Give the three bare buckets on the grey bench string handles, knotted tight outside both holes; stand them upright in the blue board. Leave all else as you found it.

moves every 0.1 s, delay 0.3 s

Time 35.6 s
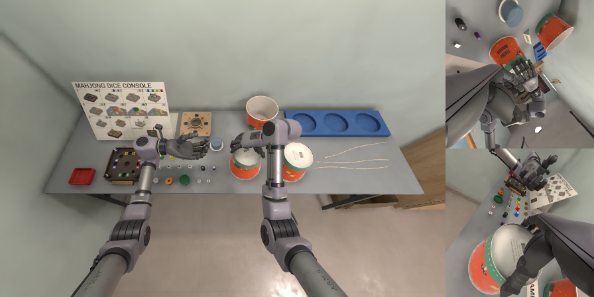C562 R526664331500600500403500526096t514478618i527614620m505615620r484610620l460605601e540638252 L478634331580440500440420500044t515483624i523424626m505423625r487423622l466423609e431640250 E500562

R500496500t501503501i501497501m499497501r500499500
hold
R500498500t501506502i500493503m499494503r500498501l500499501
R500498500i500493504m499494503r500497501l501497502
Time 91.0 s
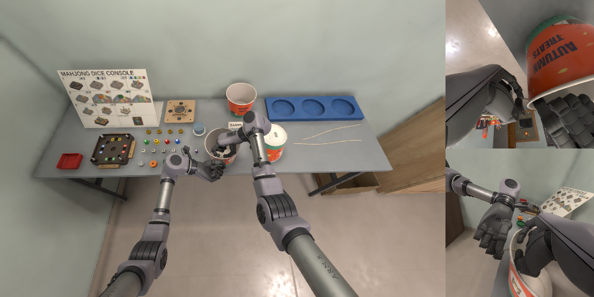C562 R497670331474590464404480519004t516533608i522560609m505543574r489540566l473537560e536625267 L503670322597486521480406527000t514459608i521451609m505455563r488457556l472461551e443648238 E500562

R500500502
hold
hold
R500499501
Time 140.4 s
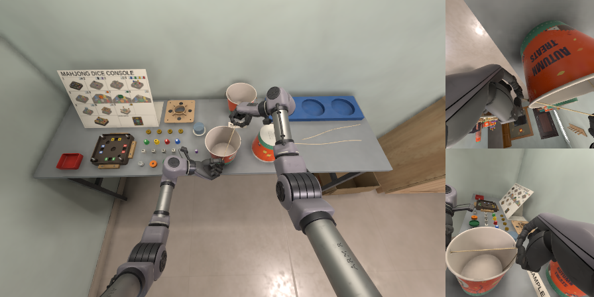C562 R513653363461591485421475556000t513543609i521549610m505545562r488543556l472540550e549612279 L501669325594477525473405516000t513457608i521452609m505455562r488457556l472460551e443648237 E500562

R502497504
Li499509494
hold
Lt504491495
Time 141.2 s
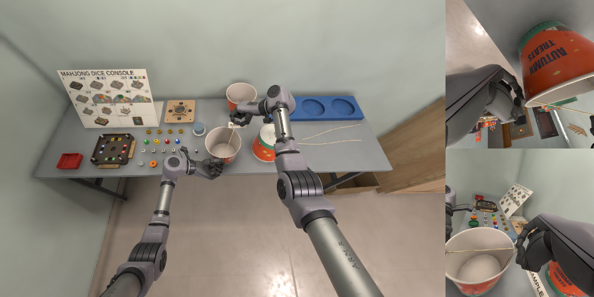C562 R514653364461591485421475556000t513543609i521549610m505545562r488543556l472540550e549610280 L502669325594477525473405516000t513456608i521452609m505455562r488457556l472460551e443648237 E500562

R500501502
R499503503 L499502498
R498507504 L499502497
R496510505 L499502496
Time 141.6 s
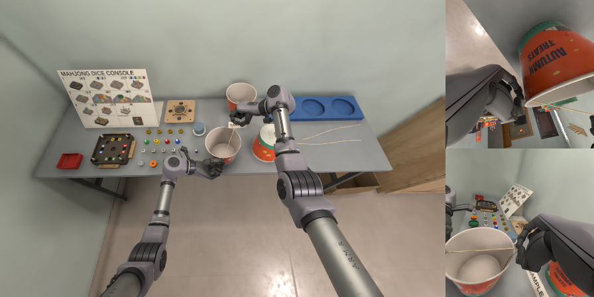C562 R514653364461591485421475556000t513543609i521549610m505545562r488543556l472540550e549610280 L502669325594477525473405516000t512456608i521452609m505455562r488457556l472460551e443648237 E500562

R495511504 L499502495
R495509502 L499502494
R497506499 L498503492
R498504496 L497503491
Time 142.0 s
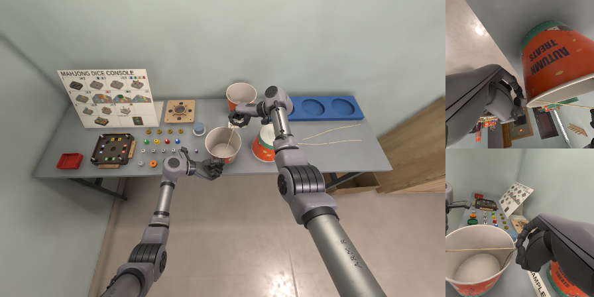C562 R512658366461591485421475556000t513543609i521549610m505545562r488543556l472540550e548605283 L501669325594477525473405516000t512456608i521452609m505455562r488457556l472460551e443649236 E500562

R498503494 L497504491
R498501494 L497504491
R499500496 L497503493
R500500498 L498502495
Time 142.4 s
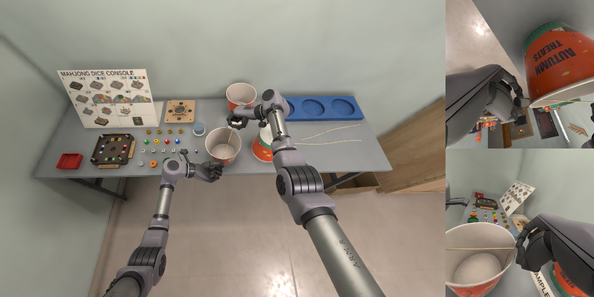C562 R511660364461591485421475556000t513543609i521549610m505545562r488543556l472540550e548607282 L501670322594477525473405516000t512456608i521452609m505455562r488457556l472460551e443649234 E500562

hold
L499501498
hold
hold
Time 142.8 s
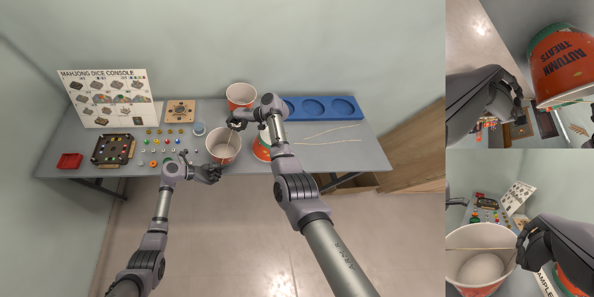C562 R510661362461591485421475556000t513543609i521549610m505545562r488543556l472540550e547612279 L500671320594477525473405516000t512456608i521452609m505455562r488457556l472460551e442650232 E500562

hold
R501498500
R500499500
R500500499
R499499499
hold
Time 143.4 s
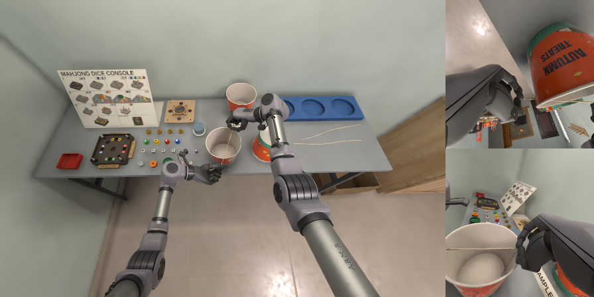C562 R510661362461591485421475556000t513543609i521549610m505545562r488543556l472540550e547613278 L500671320594477525473405516000t512456608i521452609m505455562r488457556l472460551e442650231 E500562

Lt504495497i500504496m500501503r500501502l500501502
R500500500 Lt503504500i500495499m500502507r500501505l501502505
Lt502511501i501488500m500501507r500503509l501502506
Lt502512502i501487501m500501508l501502506
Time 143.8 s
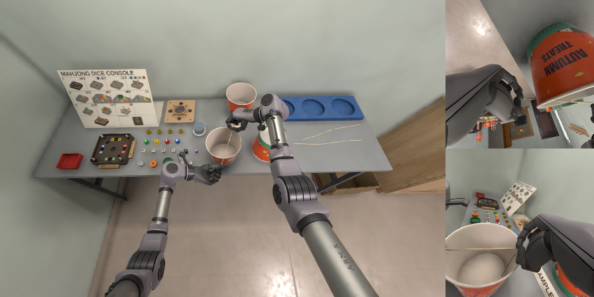C562 R510661362461591486421475556000t513543609i521549610m505545562r488543556l472540550e547614278 L500671320594477525473405516000t512456608i521452609m505455563r488457556l472460551e442650231 E500562

Lt502509500i501489500m500500506r500501505l500500504
Lt501503499r500500502
Li501495500
hold
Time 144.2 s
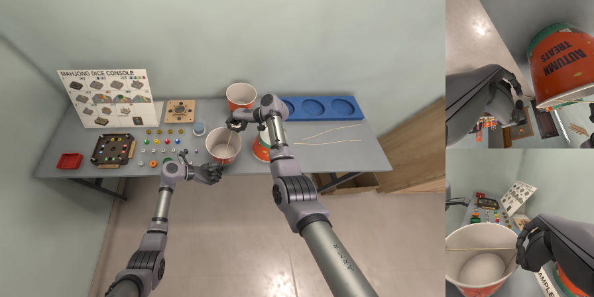C562 R510661361461591485421475556000t513543609i521549610m505545562r488543556l472540550e547614277 L500671320594477525473405516003t515467609i522441610m505457573r489460565l473463558e442650231 E500562

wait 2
Li500498501
L499502497i500499501
L495503495
L491504493
L488504493i500501500
L489503495i500502499
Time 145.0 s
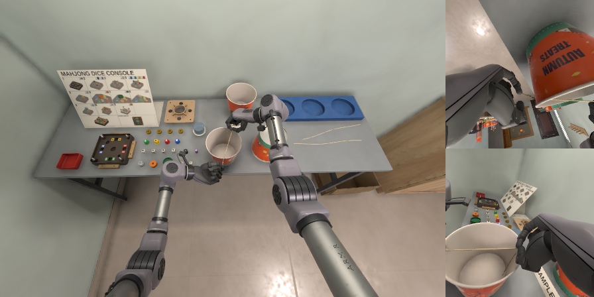C562 R510661361461591485421475556000t513543609i521549610m505545562r488543556l472540550e547614277 L500670320594477525473405516005t515467608i522438610m505457574r489460566l473462559e442650231 E500562

L494501497
hold
L500500500i500501500
hold
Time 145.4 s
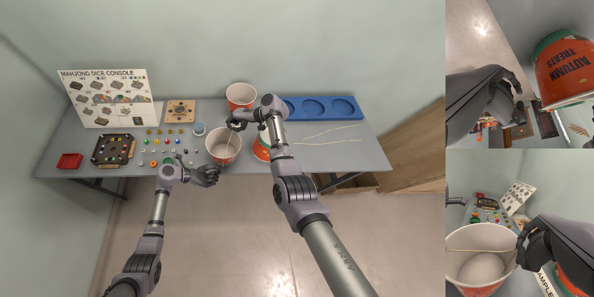C562 R510660362461591486421475556000t513543609i521549610m505545562r488543556l472540550e547614278 L495672317594478525473405516005t515467608i522439610m505457574r489460566l473462559e439651229 E500562

hold
hold
R500497499
R501492497
R501486495
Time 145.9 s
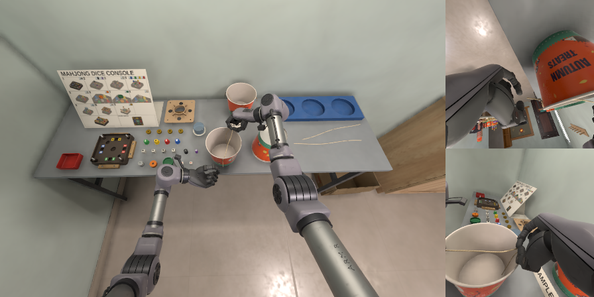C562 R510661362461591485421475556000t513543609i521549610m505545562r488543556l472540550e547614278 L495672317594477525473405516004t515467608i522440610m505457574r489460566l473462559e439651228 E500562

R501480494
R501479493
R501480493
R501485496
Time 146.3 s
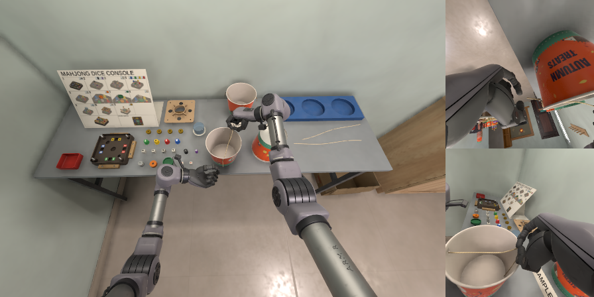C562 R510657360461591486421475556000t513543609i521549610m505545562r488543556l472540550e546616276 L495672317594477525473405516004t515467608i522440610m505457574r489460566l473462559e439651228 E500562

R501489499
R501492503
R502494504
R502497504
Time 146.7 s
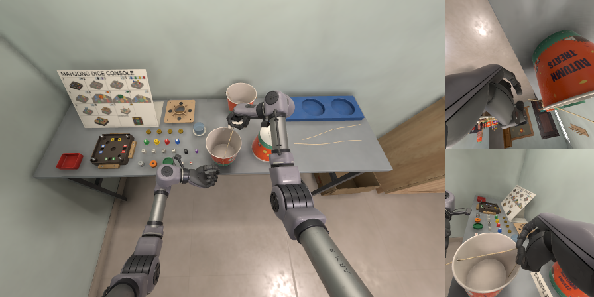C562 R510649358461591486421475556000t513543609i521549610m505545562r488543556l472540550e546619274 L495672317594477525473405516004t515467608i522440610m505457574r489460566l473462559e439651229 E500562

R501499502
hold
hold
hold
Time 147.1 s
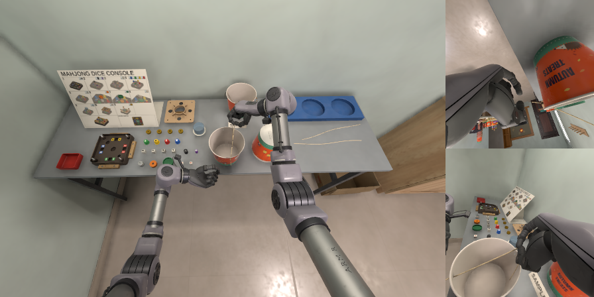C562 R511647359461591485421475556000t513543609i521549610m505545562r488543556l472540550e546618275 L495672317594477525473405516004t515467608i522440610m505457574r489460566l473462559e439651228 E500562

hold
R500499498500500501500 L501496501495498500500
R500499496501499502500 L503492502489495501500
R501498492502497503500 L506485505480491501500
R502497488502496505500 L509479507471487501500
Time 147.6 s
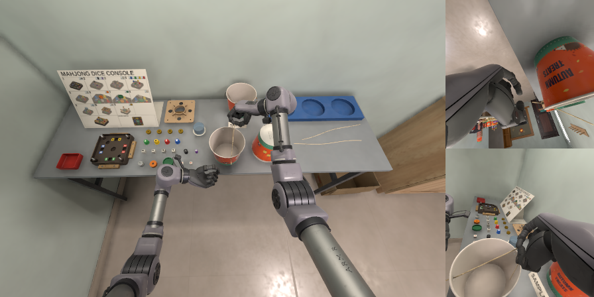C562 R511647359461591485421475556000t513543609i521549610m505545562r488543556l472540550e547617275 L495672317594477525473405516004t515467608i522440610m505457574r489460566l473462559e439651228 E500562

R502496487502495506500 L509475510466484501500
R502495488503495505500 L507476511464483500500
R501494489503495505500 L503480512464482499500
R501494489502496505500 L500482512464480498500
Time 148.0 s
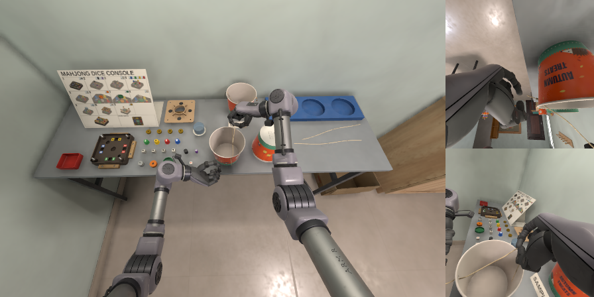C562 R511645356457589486420470553000t513543609i521549610m505545562r488543556l472540550e548621273 L497667320590488542471412538004t515467608i522440610m505457574r489460566l473462559e441651229 E500562

R502494490502496505500 L498485513464480498500
R502494491502496505500 L498486514465480497500
R502494492502496505500 L499486518465478497500
R501494492502496504500 L501488520466478497500
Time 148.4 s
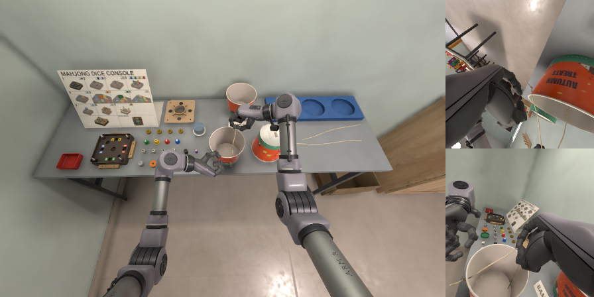C562 R512643351451586487420462545000t513543609i521549610m505545562r488543556l472540550e551625269 L498658326573520565453446569004t515467608i522440610m505457574r489460566l473462559e444648237 E500562

R501495492501496504500 L504488523465478496500
R502495493501497504500 L506489525466478496500
R502495493501497504500 L507490526468479497500
R501496493502497504500 L506491524470480497500
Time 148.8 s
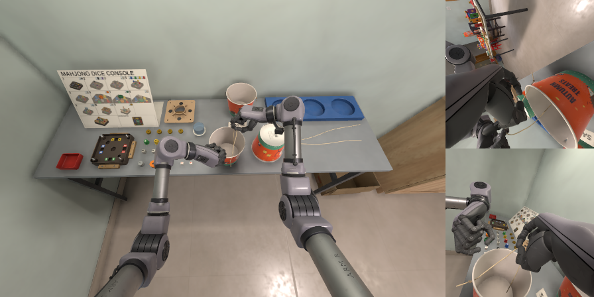C562 R512640347447584487420456540000t513543609i521549610m505545562r488543556l472540550e553627268 L498654333556548568432480570004t515467608i522440610m505457574r489460566l473462559e445645245 E500562

R500496495501498503500 L504493518478485498500
R501498497500499502500 L502495511486491498500
L501498505493496499500
hold
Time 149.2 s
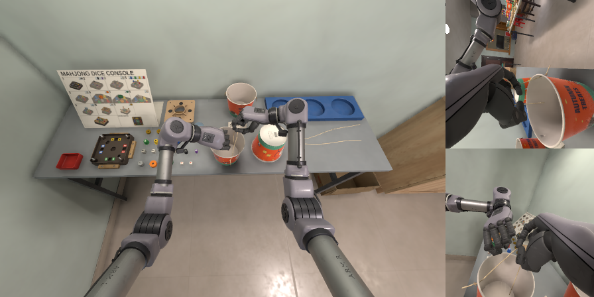C562 R513638344443581486421450535000t513543609i521549610m505545562r488543556l472540550e555628267 L500651343540575553413513547004t515467608i522440610m505457574r489460566l473462559e448636258 E500562

hold
hold
hold
hold
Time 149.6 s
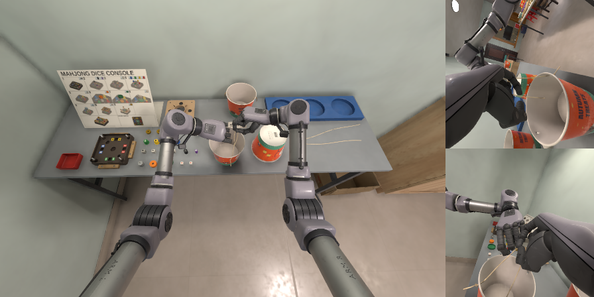C562 R513638344442580486421449534000t513543609i521549610m505545562r488543556l472540550e556628266 L500650346537581545410520538004t515467608i522440610m505457574r489460566l473462559e448633262 E500562

hold
hold
L502501500503499497500i500499500
L505503500506499494500
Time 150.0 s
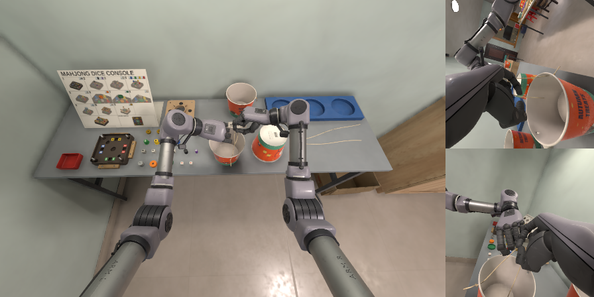C562 R513638344442580486421449534000t513543609i521549610m505545562r488543556l472540550e556628266 L500650346537581545410520538004t515467608i522440610m505457574r489460566l473462559e448633262 E500562

R500500499 L509505500510498488500
L512507501514498483500
L514509502517497480500
L515509503517497480500
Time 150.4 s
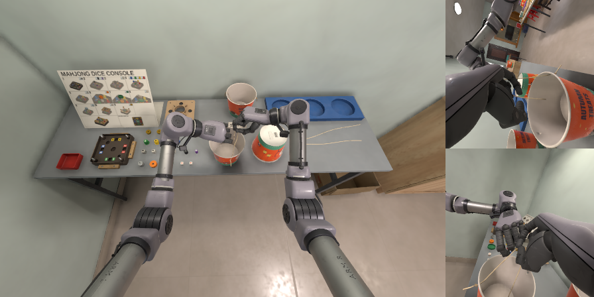C562 R513638344442580486421449534000t513543609i521549610m505545562r488543556l472540550e556628266 L502651346541576550411523538004t515467608i522439610m505457574r489460566l473462559e448636258 E500562

L514509504516497482500
L514509505514497484500
L512508507509497490500
L510505508505498495500
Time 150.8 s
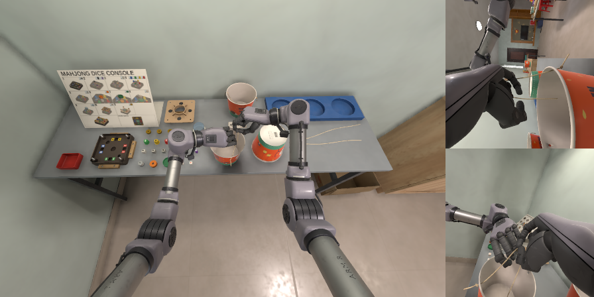C562 R513638343442580486421449534000t513543609i521549610m505545562r488543556l472540550e556628266 L508653348557548567418538542004t515467608i522439610m505457574r489460566l473462559e452641251 E500562

L507502507
L504502505
hold
hold
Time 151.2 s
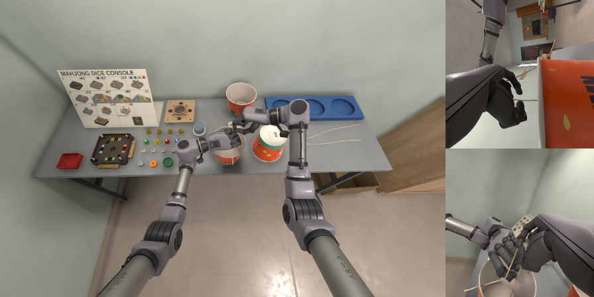C562 R513638343442580486421449534000t513543609i521549610m505545562r488543556l472540550e556628266 L513655351560533573422544544004t515467608i522439610m505457574r489460566l473462559e455640252 E500562

hold
hold
hold
hold
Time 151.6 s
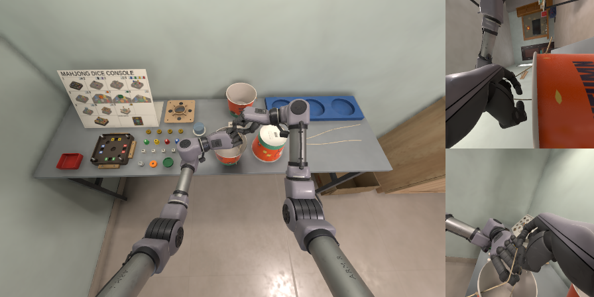C562 R513638344442580486421449534000t513543609i521549610m505545562r488543556l472540550e556629266 L514655352560532573422544545004t515467608i522439610m505457574r489460566l473462559e456639253 E500562

hold
hold
L501501501
L502501502
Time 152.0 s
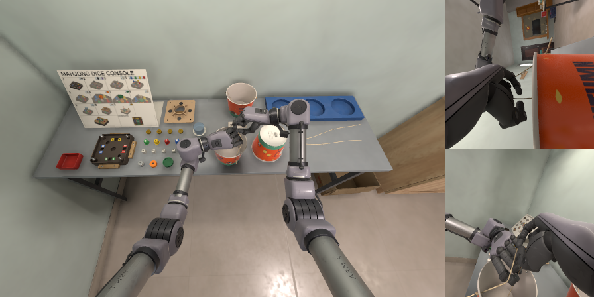C562 R513638344442580486421449534000t513543609i521549610m505545562r488543556l472540550e556628266 L514655352560532573422544544004t515467608i522439610m505457574r489460566l473462559e456639253 E500562

hold
hold
hold
Li500501500
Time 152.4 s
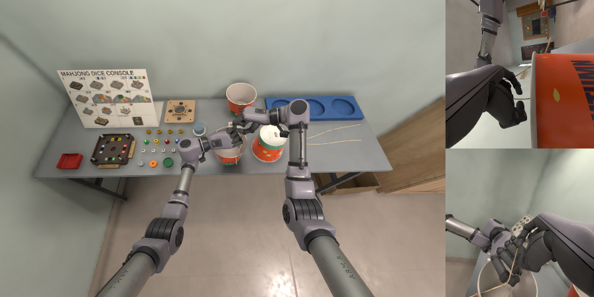C562 R513638344442580486421449534000t513543609i521549610m505545562r488543556l472540550e556628266 L514656352560532573422544545004t515467608i522439610m505457574r489460566l473462559e456638254 E500562

Lt500496501i500504500
Li499505500
Lt500496500i499505500
Lt500497500i499505500
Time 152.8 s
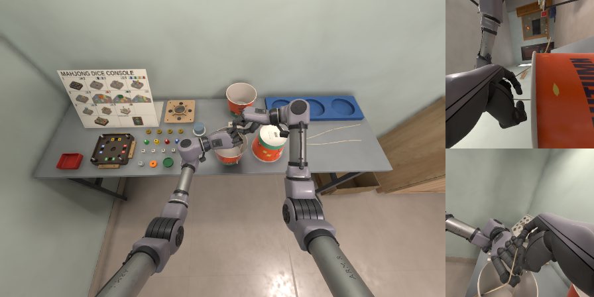C562 R513638344442580486421449534000t513543609i521549610m505545562r488543556l472540550e556628266 L514656352560532573422544545004t515467608i522439610m505457574r489460566l473462559e456638254 E500562

Lt500497500i499505500
Lt500497500i499505500
Lt500496500i499505499
Lt500496500i499505499
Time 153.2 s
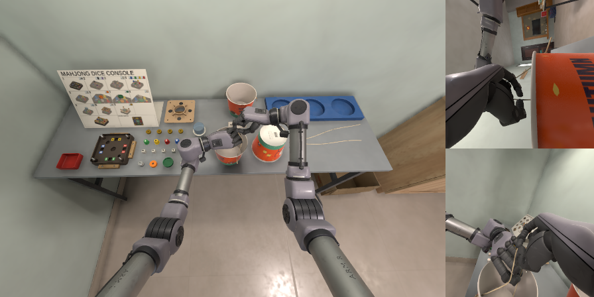C562 R513638344442580486421449534000t513543609i521549610m505545562r488543556l472540550e556628266 L514656352560532573422544544000t515463608i521446610m505457574r489460566l473462559e456638253 E500562

Lt500495499
Lt501498498i500502498
Lt501494496i499505496m500500498r500500498l500500499
Lt502492496i500507495m500500497r500500497l500500497
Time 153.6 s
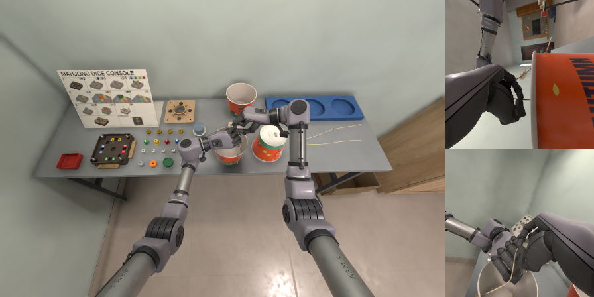C562 R513638344442580486421449534000t513543609i521549610m505545562r488543556l472540550e556628266 L514656352560532573422544544000t515460609i521450610m505457574r489460566l473462559e456638253 E500562

Lm500500497
Lm500500497r500500497
Lm500500497r500500497l500500498
Lm500500497l500500498
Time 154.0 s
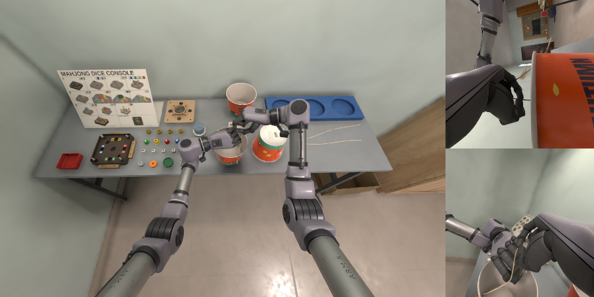C562 R513638344442580486421449534000t513543609i521549610m505545562r488543556l472540550e556628266 L514656352560532573422544544000t515459609i521451609m505457572r489460564l473462557e456638253 E500562

Lm500500497r500500497l500500498
Lm500500497l500499498
Lm500500497r500499497l500499498
Lm500500497l500499498
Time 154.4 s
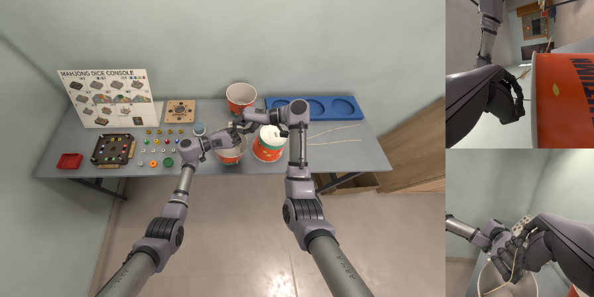C562 R513638344442580486421449534000t513543609i521549610m505545562r488543556l472540550e556628266 L514656352560532573422544544000t515459609i521451609m505456569r489460561l473462555e456638253 E500562

Lm500500497r500499498l500499498
L497499497m500499498r500499498
L494497493r500499499l500499499
L492497491m500499499r500498499
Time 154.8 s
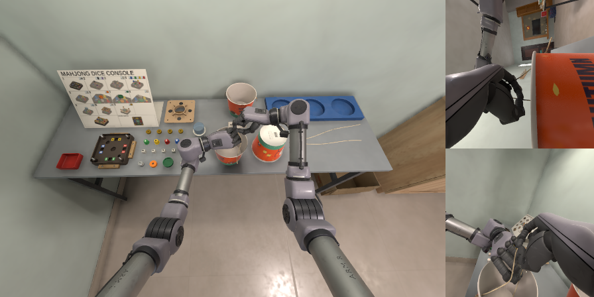C562 R513638344442580486421449534000t513543609i521549610m505545562r488543556l472540550e556628266 L514656352560532573422544544000t515459609i521451609m505456565r488459558l473461553e456638253 E500562

L493497491500501499500
L495498495
L498499498500500500500
L500500500
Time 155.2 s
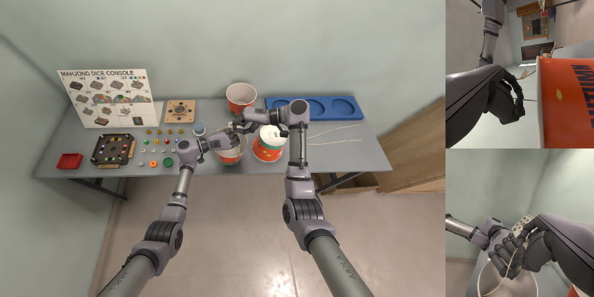C562 R513638343442580486421449534000t513543609i521549610m505545562r488543556l472540550e556628266 L512655349560532573422544544000t515459609i521451609m505455563r488457556l472460551e455641250 E500562

hold
hold
hold
hold
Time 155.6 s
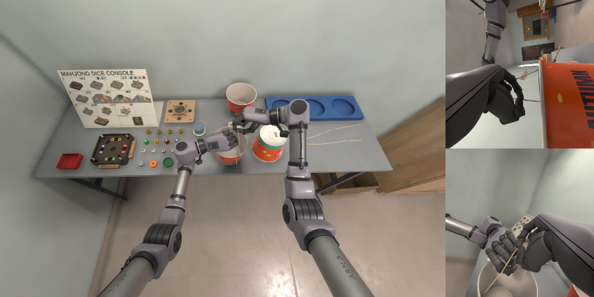C562 R513638343442580486421449534000t513543609i521549610m505545562r488543556l472540550e556629266 L511654348560532573422544545000t515459609i521451609m505455563r488457556l472460551e454641249 E500562

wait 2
Rt503507496m500500501r500500501l500500501
Rt503501498i500499498m500499504r500499504l500499503
Rt503494499i501507499m500500507r500499505l501498507
Rt502490500i501511500m500499509r500497507l500499506
Rt502490501i501511501m500500506r500498507l500499505
Rm500499505l500499503
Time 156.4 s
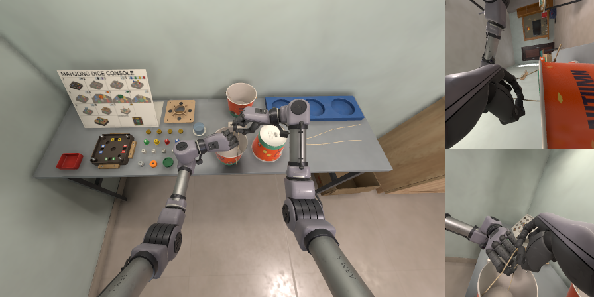C562 R513638344442580486421449534000t513542608i521549609m505545565r488542558l472539552e556628266 L511654348560532573422544545000t515459609i521451609m505455563r488457556l472460551e454641249 E500562

Rt500498500i500502500
hold
Ri500499500
hold
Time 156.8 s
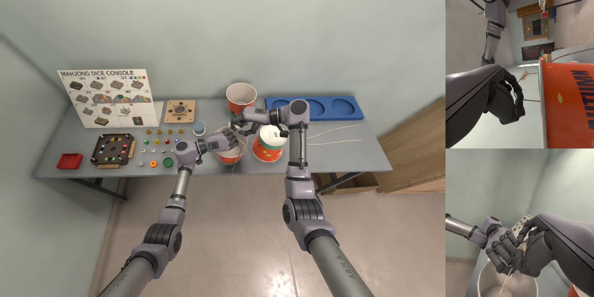C562 R513638344442580486421449534004t516533609i522560609m505544572r489540565l473538558e556628266 L511654348560532573422544545000t515459609i521451609m505455563r488457556l472460551e454641249 E500562

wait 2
R500499500
R502497501
R506494502500500499500 L499499500499501501500
R512492504500500497500 L498497500497501503500
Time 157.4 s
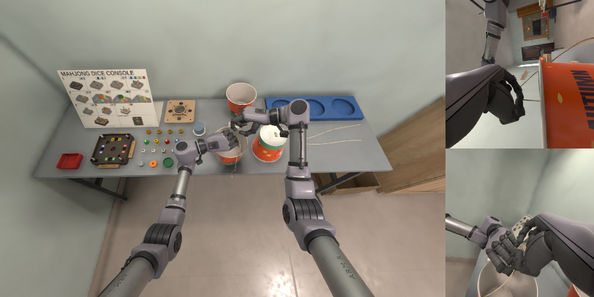C562 R513637343442580486421449534004t516532608i522560609m505543574r489540566l473537559e556628266 L511654348560532573422544545000t515459609i521451609m505455563r488457556l472460551e454641249 E500562

R518493506500499495500 L496493500493502507500
R525499509500499492500 L494487500488505512500
R528506510500499489500 L491482498484506516500
R523512508501498487500 L489480493485505517500
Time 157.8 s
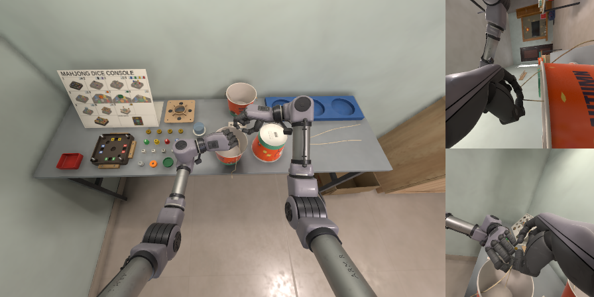C562 R518635345445582485419452534004t516532608i522560609m505543574r489540566l473537559e559626268 L510653348560539570421543544000t515459609i521451609m505455563r488457556l472460551e453641250 E500562

R515517503503496486500t500497500i500503500 L488480484488505516500
R506523496506493485500t500495500i501506500 L489481475492504512500
R500526491508489484500 L493483471496503509500
R498530487509486482500 L500487470498502506500
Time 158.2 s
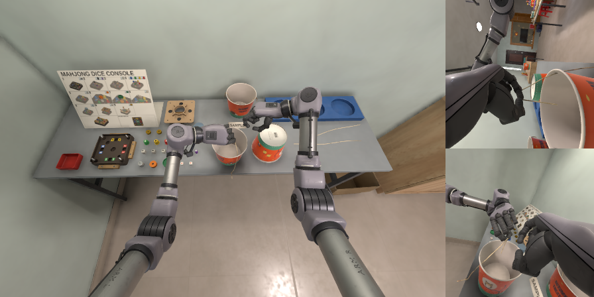C562 R528640348461591485411467531005t516532608i522560609m505543574r489540566l473537559e560621272 L506646344552565556415532543000t515459609i521451609m505455563r488457556l472460551e450638255 E500562

R498530484510483480500 L506492476
R500530481510479478500 L507495485
R500524481508480479500 L504498493500501500500
R500516486505485484500 L501499497
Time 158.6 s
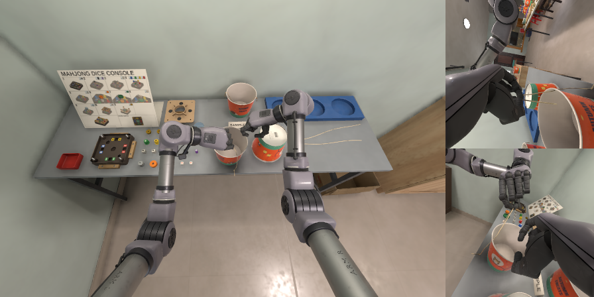C562 R529651344484598492402485513012t516528608i523566609m505543574r489540566l473537559e554623271 L504641334547571552413525543000t515459609i521451609m505455563r488457556l472460551e450640252 E500562

R500509491503490490500 L500500499
hold
hold
hold
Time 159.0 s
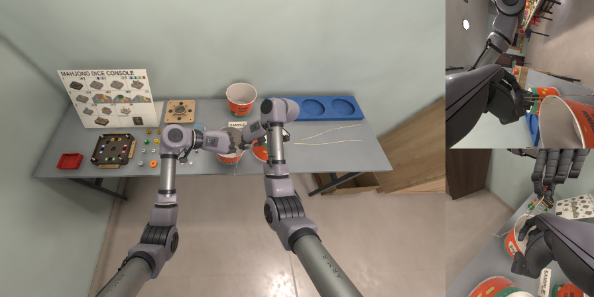C562 R530660337512599502402512486012t516528608i523566609m505543574r489540566l473537559e541626267 L506640331547571552414525544000t515459609i521451609m505455563r488457556l472460551e452642249 E500562

R500500500
B500500503
B500500514
B500500531
